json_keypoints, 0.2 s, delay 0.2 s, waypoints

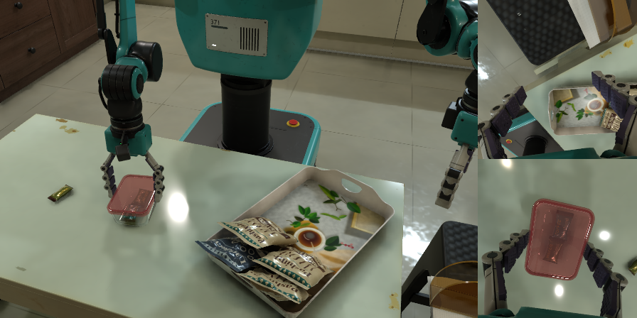R 584 -75 47, 14 3 -99, 18 -98 0, 91. L 513 546 175, 0 0 -100, 95 -30 0, 110. Camera 1203 368 680, -76 -25 -60, -31 95 0
{"right": {"points": [567.8, -77.9, 165.7, 574.0, -20.1, 46.9, 594.2, -129.4, 46.8]}, "left": {"points": [512.8, 546.6, 294.7, 574.9, 527.0, 174.8, 451.0, 565.6, 174.6]}}

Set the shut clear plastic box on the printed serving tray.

{"right": {"points": [566.1, -74.2, 214.6, 573.4, -21.8, 95.9, 591.5, -119.9, 95.7]}, "left": {"points": [513.3, 546.7, 294.7, 574.9, 526.8, 174.6, 451.1, 565.8, 174.7]}}
